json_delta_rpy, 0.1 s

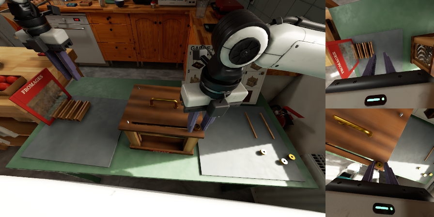R 340 -81 212, 0 0 -100, 23 -97 0, 34. L 506 411 239, 1 0 -100, -1 -100 0, 27. Base. Head 6 53. Camera 144 7 550, 60 6 -80, 10 -99 0

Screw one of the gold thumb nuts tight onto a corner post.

{"right": {"position": {"x": -0.5, "y": -0.2, "z": -0.6}, "rotation": {"roll": 0.0, "pitch": 0.0, "yaw": 11.0}}}
